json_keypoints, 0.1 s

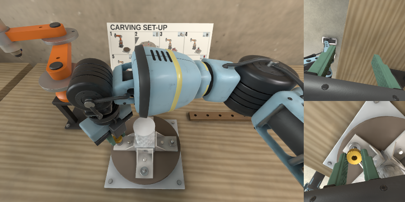R 380 103 99, 0 0 -100, 75 -66 0, 25. L 262 480 207, 1 1 -100, 100 -2 1, 68. Base. Head 0 50. Camera 210 0 468, 64 0 -77, 0 -100 0
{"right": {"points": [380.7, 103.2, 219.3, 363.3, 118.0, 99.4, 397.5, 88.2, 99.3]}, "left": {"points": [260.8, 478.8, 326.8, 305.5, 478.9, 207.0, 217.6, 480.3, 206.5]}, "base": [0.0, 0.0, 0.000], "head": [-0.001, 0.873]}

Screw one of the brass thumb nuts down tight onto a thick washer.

{"right": {"points": [382.6, 104.2, 216.1, 375.6, 110.6, 96.0, 390.6, 97.5, 96.1]}, "base": [0.0, -0.1, 0.000], "head": [0.001, 0.873]}
